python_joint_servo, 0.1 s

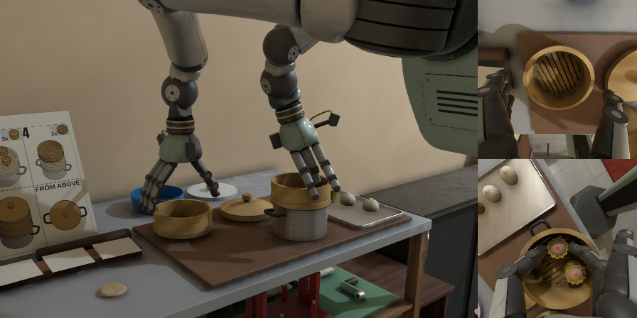R joints 111 -7 -129 88 -67 34 26, 458 -34 126, -21 -28 -94, -87 48 5, 36, tips 0 -28 145, 23 94 136, 0 26 147, -23 93 136. L joints 101 22 -126 75 -62 17 -130, 625 198 89, 0 0 -100, -7 -100 0, 126, tips 0 83 141, 23 -81 143, 0 -81 143, -23 -80 143. Torso joints 756. Base. Camera -270 704 432, 78 -58 -24, -59 -81 1
right.servo_j([1.935, -0.117, -2.248, 1.542, -1.168, 0.599, 0.453])
right.gripper.move(0.036)
right.move_thumb(0.000, -0.028, 0.145)
right.move_index(0.023, 0.094, 0.136)
right.move_middle(0.000, 0.026, 0.147)
right.move_ring(-0.023, 0.093, 0.136)
left.servo_j([1.762, 0.388, -2.191, 1.313, -1.075, 0.298, -2.267])
left.gripper.move(0.126)
left.move_thumb(0.000, 0.083, 0.141)
left.move_index(0.023, -0.081, 0.143)
left.move_middle(0.000, -0.081, 0.143)
left.move_ring(-0.023, -0.080, 0.143)
torso.move(0.756)
base.move(0.000, 0.000, 0.000)

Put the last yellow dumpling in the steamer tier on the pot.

right.servo_j([2.003, -0.102, -2.230, 1.567, -1.196, 0.640, 0.398])
right.move_index(0.023, 0.100, 0.131)
right.move_ring(-0.023, 0.099, 0.132)
left.servo_j([1.762, 0.389, -2.190, 1.315, -1.075, 0.297, -2.266])
